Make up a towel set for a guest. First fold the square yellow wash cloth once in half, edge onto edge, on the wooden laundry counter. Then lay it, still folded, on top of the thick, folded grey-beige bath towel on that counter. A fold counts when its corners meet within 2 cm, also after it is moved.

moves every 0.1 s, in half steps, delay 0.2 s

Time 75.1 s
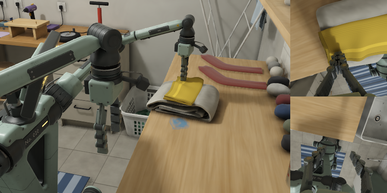C528 R480605394501600500477500403080e413567346 L544633545500600500463500407000e466601560

L499482499
L496462496
L490456479
L484460459
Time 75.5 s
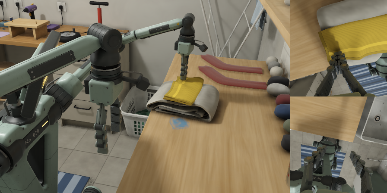C528 R480605394501600500477500403080e413567346 L544630545500600500463500407000e466600560

L479470442e497476489
L474478429e496478490
L472492424499500501500e497488494
L473504425e499494496
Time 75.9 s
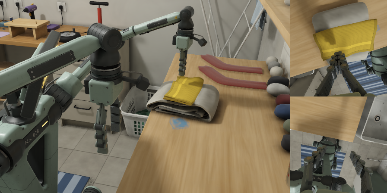C528 R480605394501600500477500403080e413566346 L540622534500600500463500407000e466596557

L480508441e500496497
L486506460
L492504480
hold
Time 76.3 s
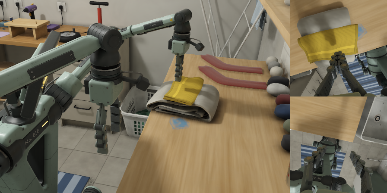C528 R480605394501600500477500403080e413567346 L535622520500600500463500407000e465594556

hold
hold
L497522503
L492540506500498500500
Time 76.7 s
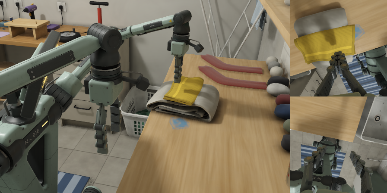C528 R480605394501600500477500403080e413566346 L534623518500600500463499407000e465594556

L492540506
L494530503
L496520499
L497514497
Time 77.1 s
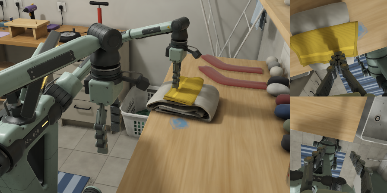C528 R480605394501600500477500403080e413567346 L533630519500600500464499407000e464597560

L496508493
L496504487
L494500486
L494498486
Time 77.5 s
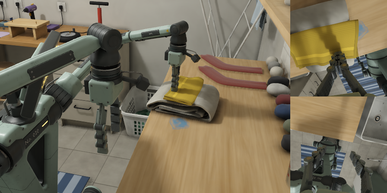C528 R480605394501600500477500403080e413566346 L532633518500600500464500407000e464599561

L494490489
L494480492
L496468493e497480489
L496460496
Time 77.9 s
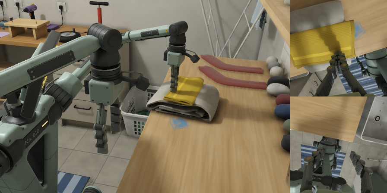C528 R480605394501600500477500403080e413566346 L531632516500600500464500407000e464598560

L497466497501500499500
L497476497
L499488499
hold
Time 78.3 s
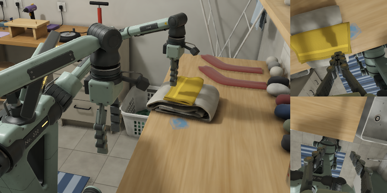C528 R480605394501600500477500403080e413567346 L530624514500600500464500407000e464594558

hold
L475474480500500500540
L448448462500500500540
L438438455500500500540
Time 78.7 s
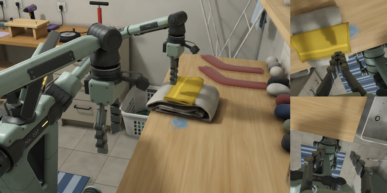C528 R480605394501600500477500403080e413567346 L530623514500600500464500407000e464594557

L439442456500500503540e479462484
L442442459500500503540e472452480
L443444460500502500540e467450479
L456458468500502500540e473462482
